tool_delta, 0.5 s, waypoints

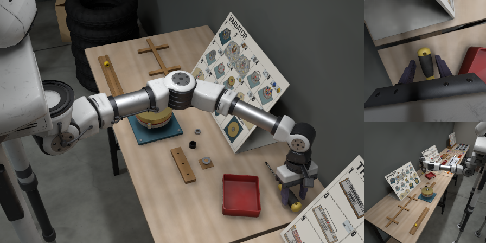R 361 1110 768, 7 98 -20, -94 0 -35, 50. Base. Camera 1982, 2 72 70, 100 -3 0

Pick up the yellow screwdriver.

R500501518500500500500 B500500500
